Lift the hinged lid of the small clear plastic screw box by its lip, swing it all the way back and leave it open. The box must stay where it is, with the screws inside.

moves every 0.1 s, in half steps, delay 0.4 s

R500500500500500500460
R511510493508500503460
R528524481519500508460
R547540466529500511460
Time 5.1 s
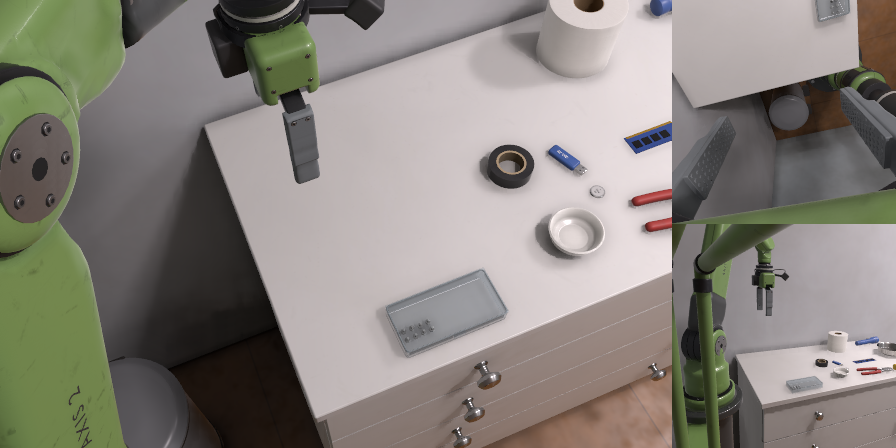C559 R482622350500600500536500407104

R560552456531500511460
R566558450533500511460
R568562450531500511460
R568562450531500511471
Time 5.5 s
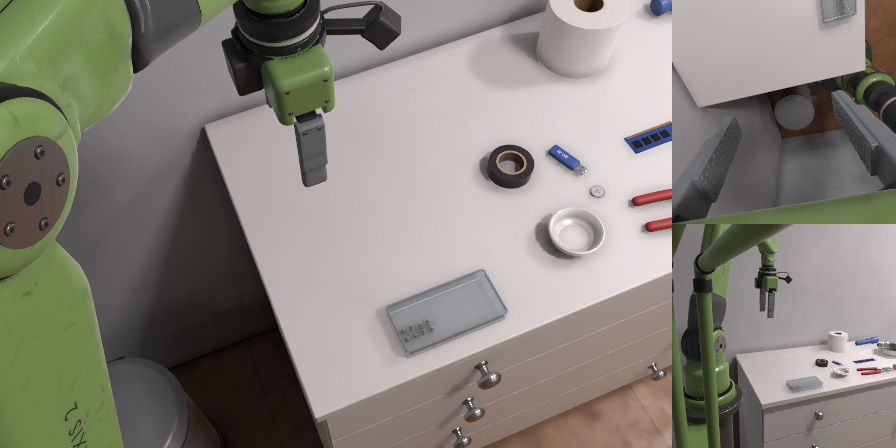C559 R487626346495599511536512408074

R568564452531500511500
R568566452533500511500
R568568454533500511500
R566572456531500511500
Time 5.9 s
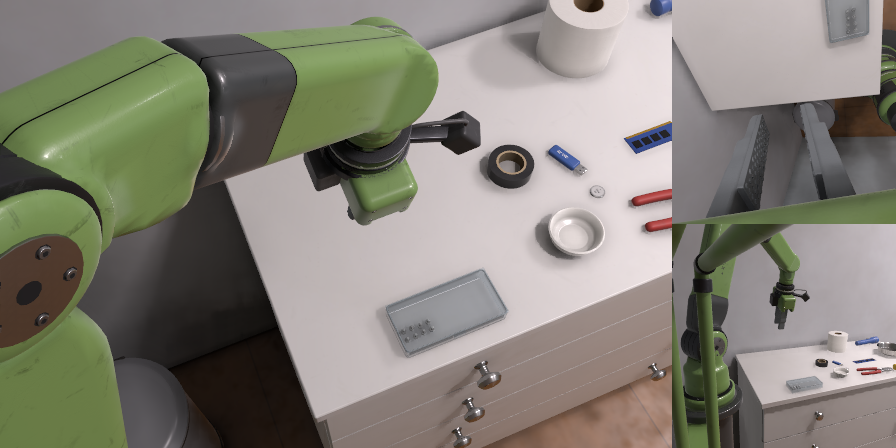C559 R501640335486593535534537414016

R564576458531500511500
R561580460531500511500
R557582463533500511500
R550580471533500511500
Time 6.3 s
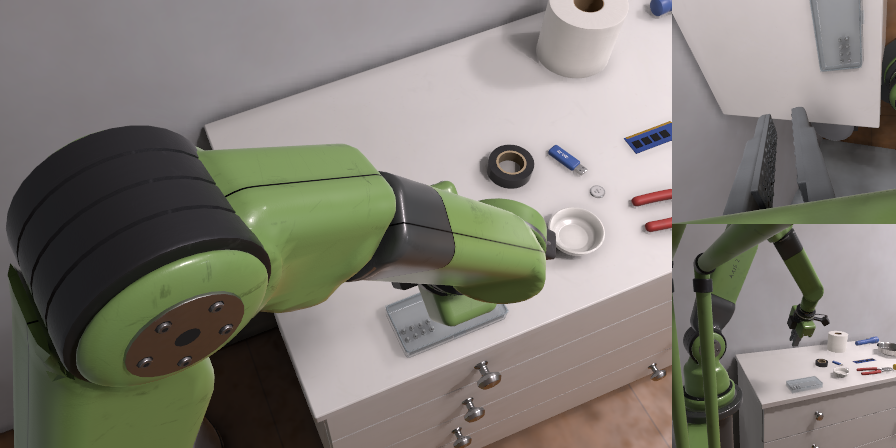C559 R513652327480583552530556422016

R540576478531500511500
R529562487527500510500
R520546494523500508500
R510528499516500505500
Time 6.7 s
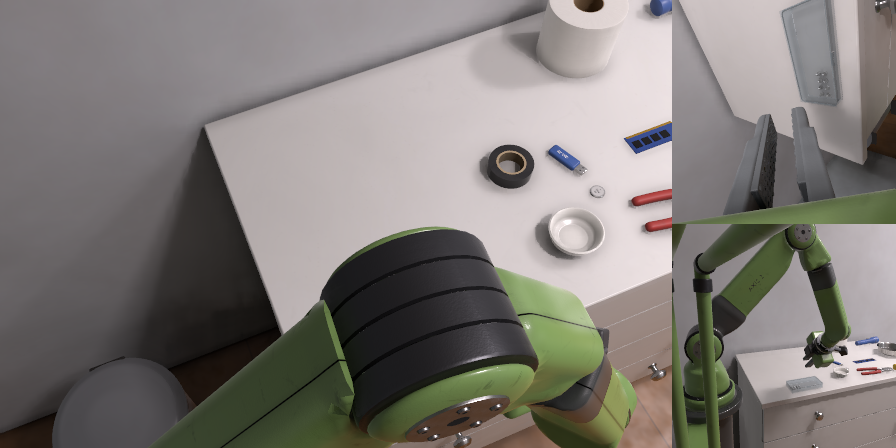C559 R524668320473567569524574437016

R504514500
hold
hold
R498502502
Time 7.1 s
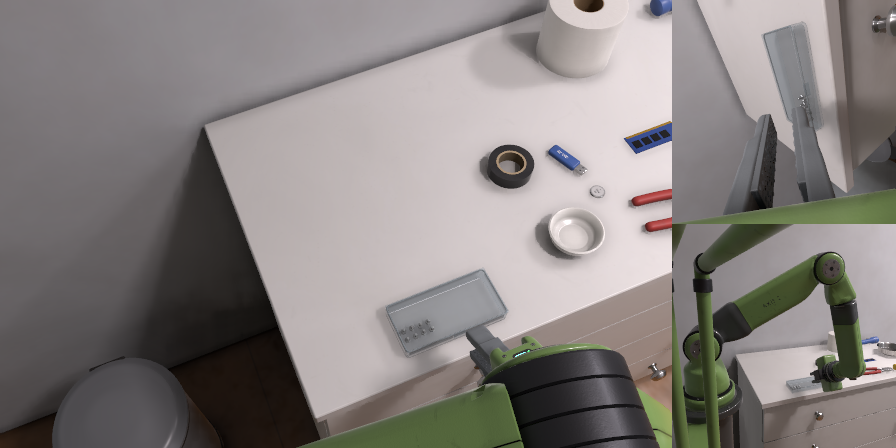C559 R529677319469553579519585450016

R495518510
R492536521
R490546527
R491546529
R490538527
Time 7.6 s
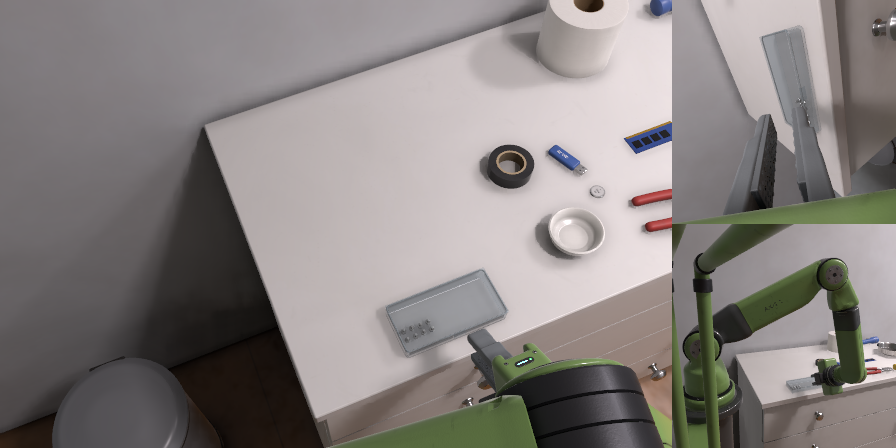C559 R529678319469553579519585451016

R492526523
R494514519
R493506517
R497496508
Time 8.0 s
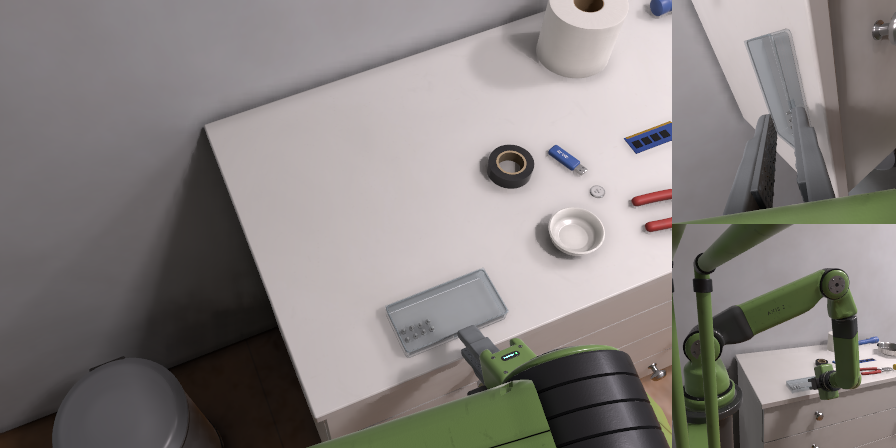C559 R527687324469553579519585451016

R498486502
R500474500
R498464502
R497460506
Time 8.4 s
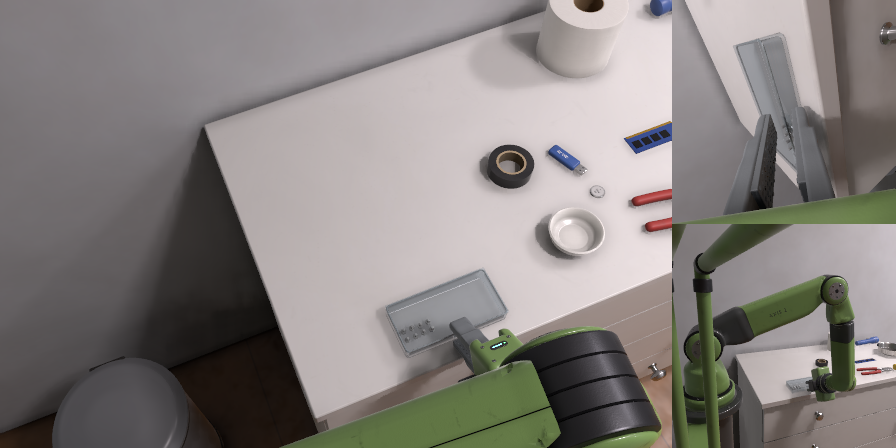C559 R525689328469553579519585451016

R495462510
R495482512
R495500512
R497510508
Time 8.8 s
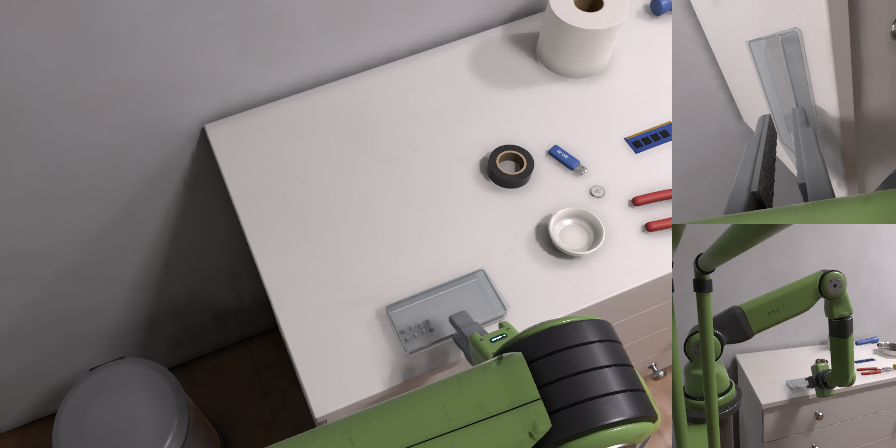C559 R525684328470553579519585450016

R498506504
hold
hold
R500500500500500500484
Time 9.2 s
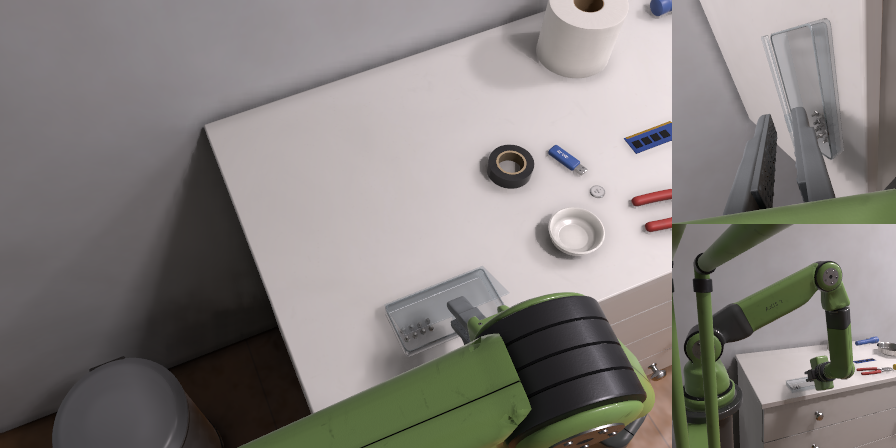C559 R524681330469553579519585450016

hold
hold
hold
hold
hold
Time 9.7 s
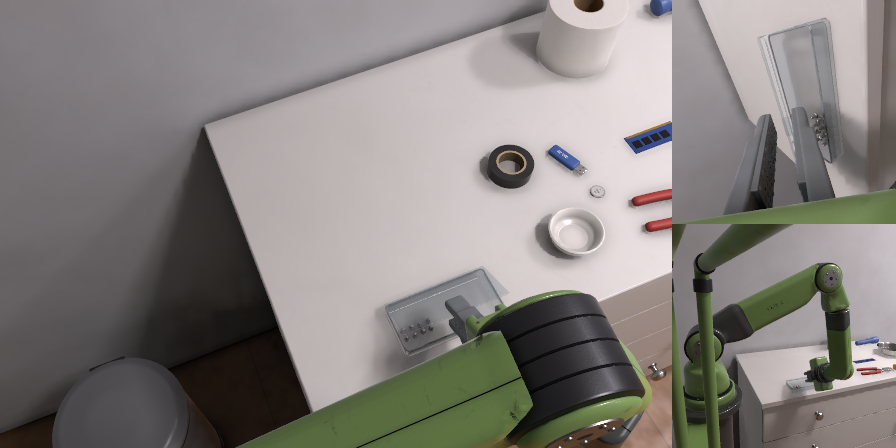C559 R524682331469553579519585450012

hold
hold
R498494504485500493500
R497490508469500489500
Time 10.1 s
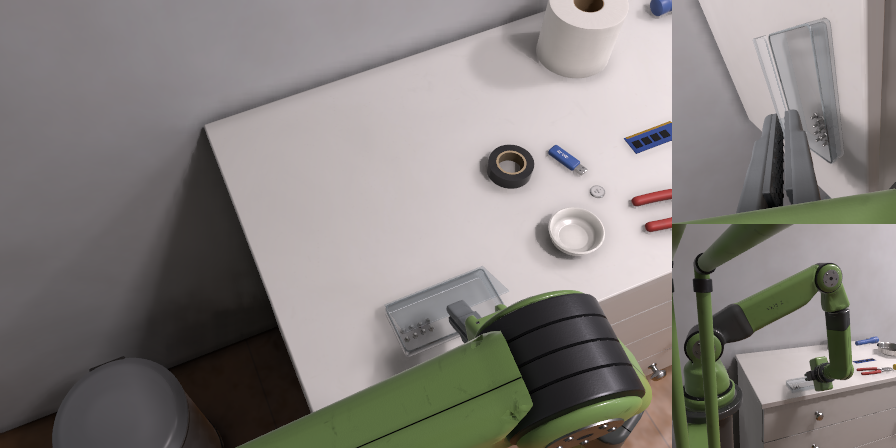C559 R524682331469553579519585451005

R497488510458500484500
R497488510458500484500
R495490510461498485500
R495490510461498485500
R493492513461500485500
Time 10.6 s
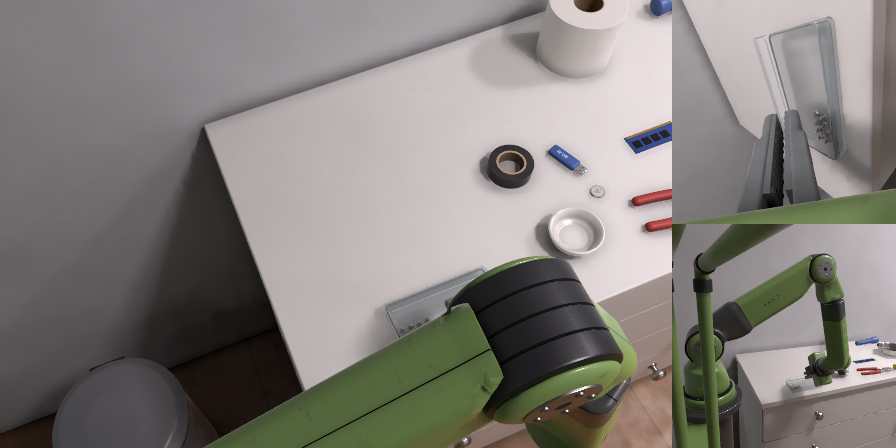C559 R524680332473567569524574437005

R493492513459500486500
R493494515459500486500
R495494514458502484500
R495496514460502484500
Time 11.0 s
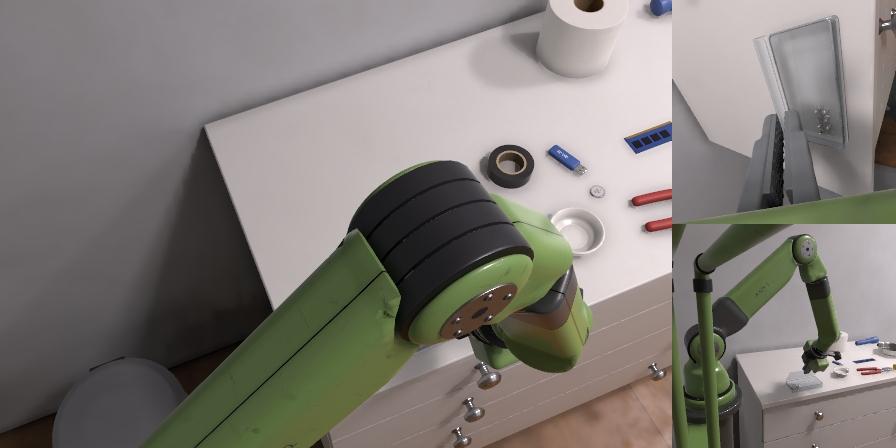C559 R523678334481586548532552420005

R495498514461502485500
R493498515461500485500
R493500515459500486500
R493502515459502486500
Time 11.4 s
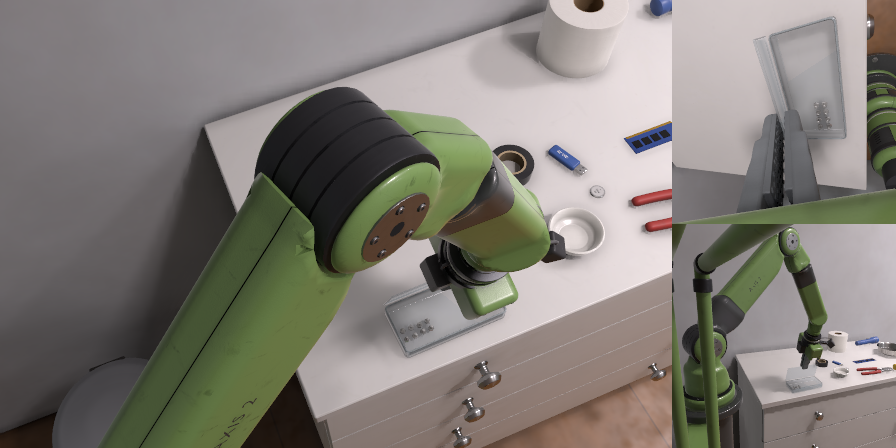C559 R522676337491597523536524410005

R497502512463502485514
R499502508475502488500
hold
hold
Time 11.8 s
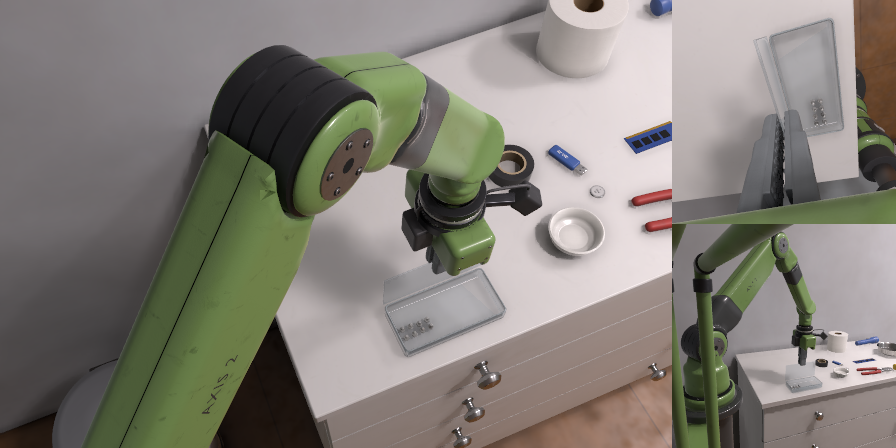C559 R520676340502600496537495407005

R498502502
R492504519502498502500
R485508537504498504500
R482514544506500503500
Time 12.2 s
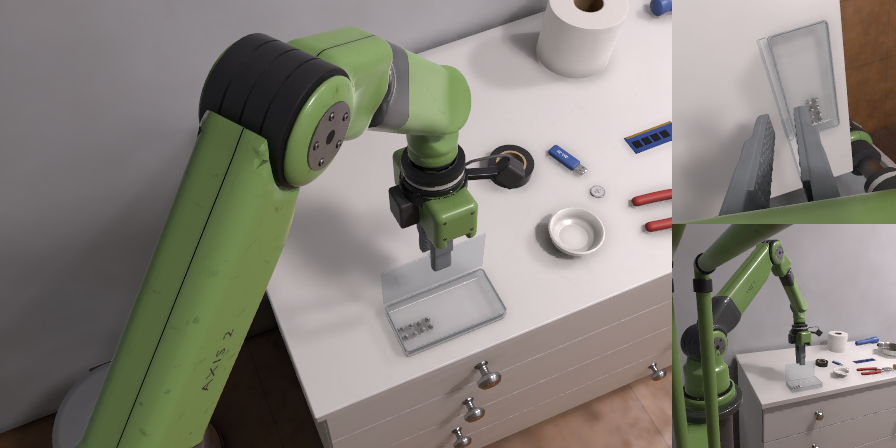C559 R520676341507599485536483408020

R484520542508500503500
R487524535508500503500
R489526529508500503500
R490524523506500503500
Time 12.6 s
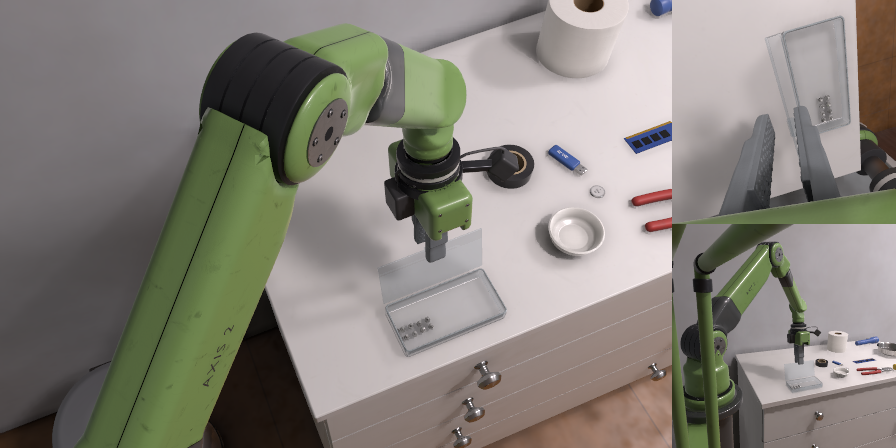C559 R518678347505599487536486408020

R493518515506500501500
R497512508
R498504502
hold
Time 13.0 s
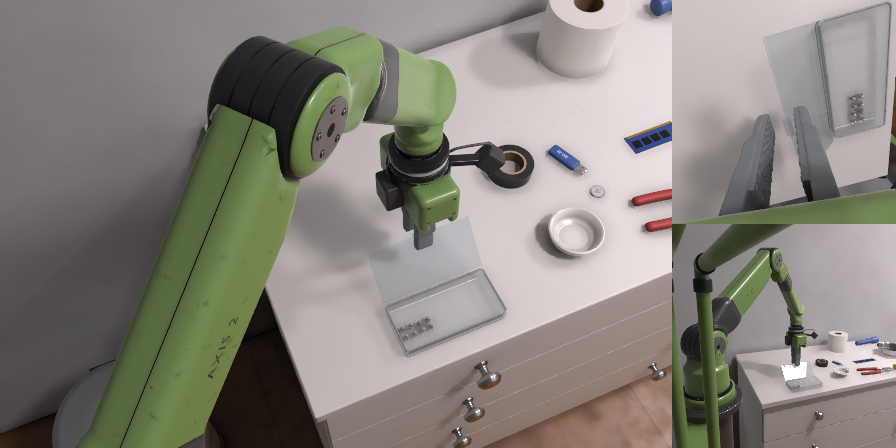C559 R516682353503600492537491407020

hold
R500486500
R500468500500500502540
R501446494500500502540
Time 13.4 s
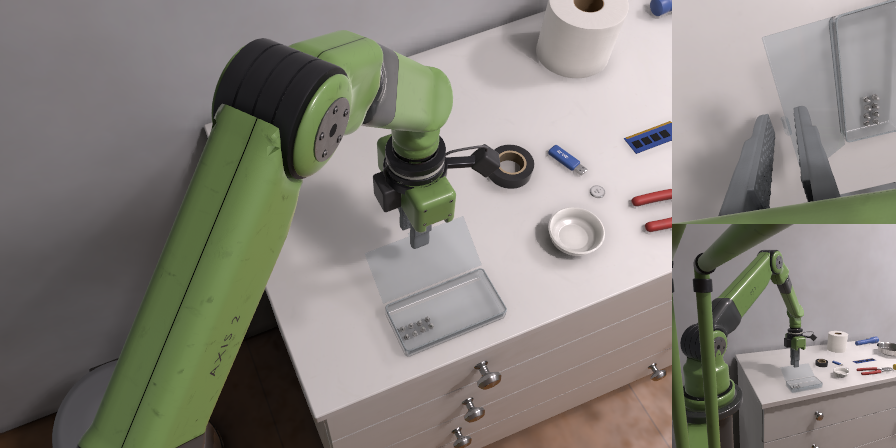C559 R515684354503600493537493407020

R507432483500500500540
R511422469500500500540
R516420460
R518432456
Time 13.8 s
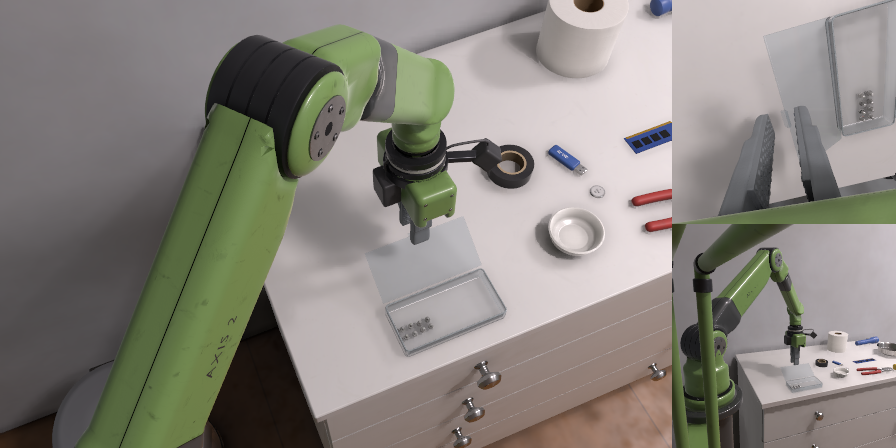C559 R515677353502600494537493407036

R515452465
R508476477
R503490492
hold
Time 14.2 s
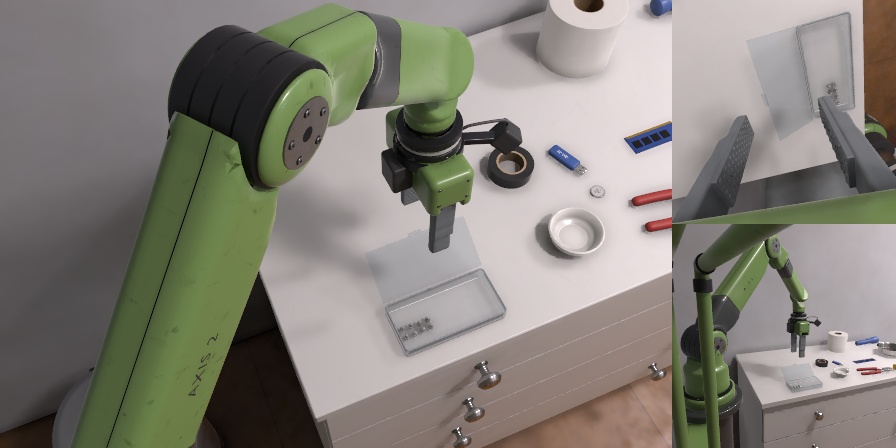C559 R518662346502600494537494407070

hold
hold
hold
hold
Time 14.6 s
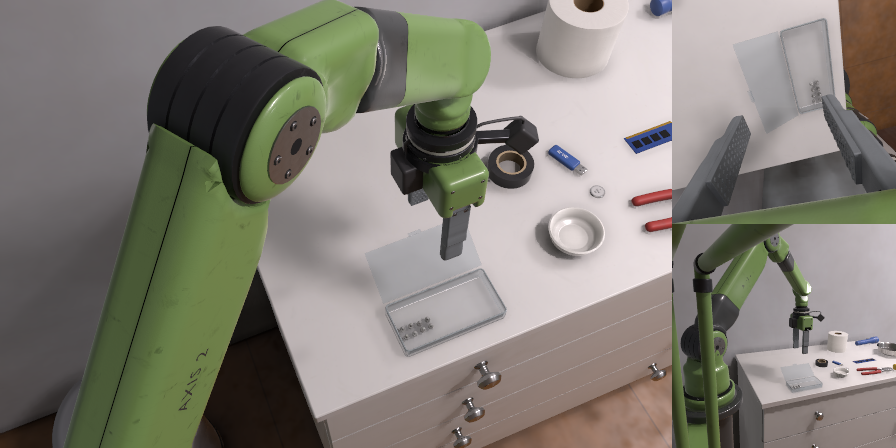C559 R519660344502600494537493407070

hold
hold
hold
hold
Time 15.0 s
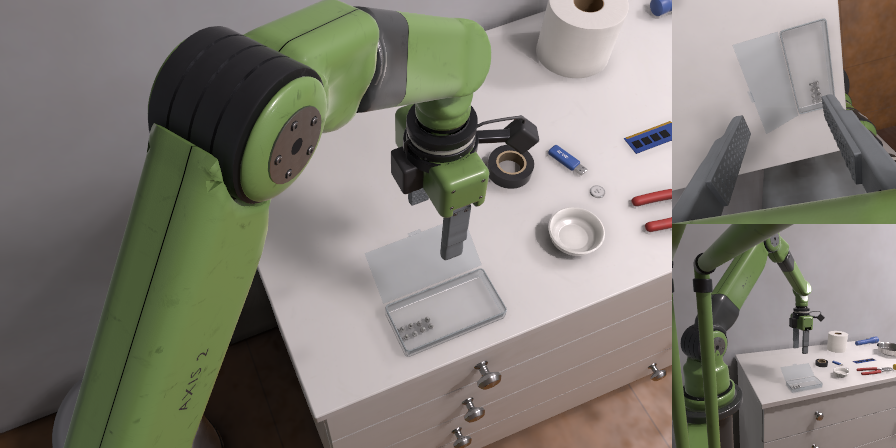C559 R519660344502600494537493407070

hold
hold
hold
hold
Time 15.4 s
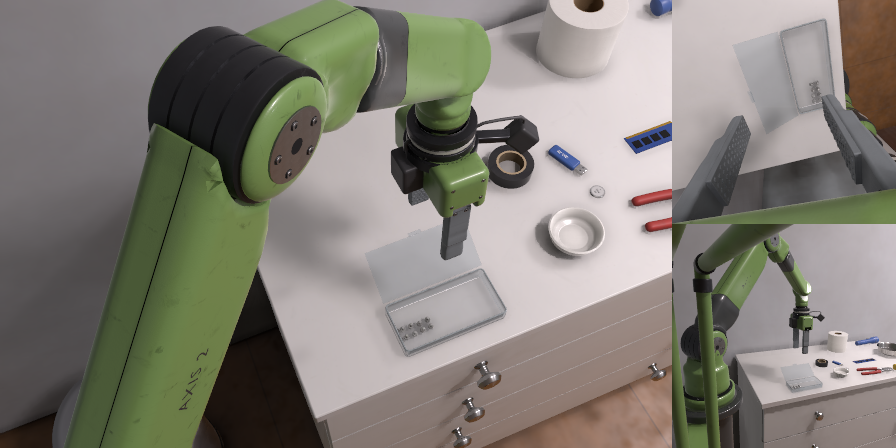C559 R519660344502600494537493407070

done
